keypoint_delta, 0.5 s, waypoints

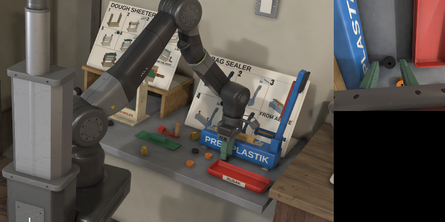R 293 837 1567, 0 100 0, -52 0 -86, 40. Base. Camera 866, 4 40 91, 100 -10 0

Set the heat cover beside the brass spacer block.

R501415526 B500500500
